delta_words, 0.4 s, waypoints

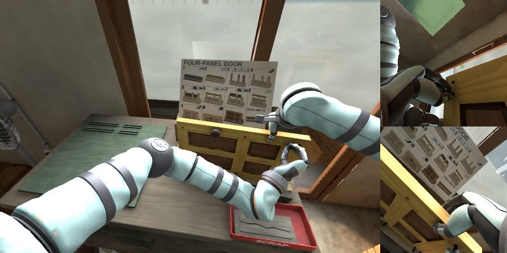R 250 365 401, 0 100 -1, 25 1 97, 16, tips 12 22 104, 20 51 105, 4 51 105. L 298 372 352, 27 -3 96, -81 54 24, 0, tips 13 -32 104, 20 -47 105, 6 -43 105. Base. Head 14 36. Camera 1460, -1 63 78, 100 2 0

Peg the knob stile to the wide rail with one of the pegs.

R down 1 tipaway 0 close 15t502523492i498488495m500490495 L right 2 down 1 away 9 tipaway 0 close 1t501497499i500502500m500501500 B500500500
